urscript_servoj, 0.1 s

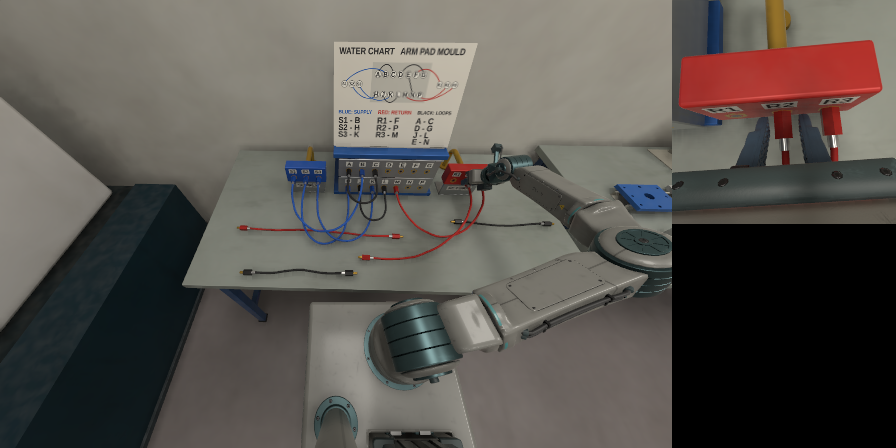R joints 79 73 72 88 103 -38 -172, 630 -371 909, 57 -1 -82, -2 -100 0, 30. Torso joints 535. Base. Head 0 55. Camera -5 150 1536, 57 0 -82, 0 -100 0
servoj([1.3845, 1.2781, 1.2520, 1.5442, 1.8037, -0.6692, -3.0042])
rq_move(185)
set_torso([0.535])
set_base([0.000, 0.000, 0.0000])
set_head([-0.0014, 0.9613])

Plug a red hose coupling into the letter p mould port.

servoj([1.4088, 1.2581, 1.2701, 1.5656, 1.8202, -0.6810, -3.0103])
rq_move(176)
set_base([0.000, 0.000, 0.0006])
set_head([-0.0014, 0.9600])
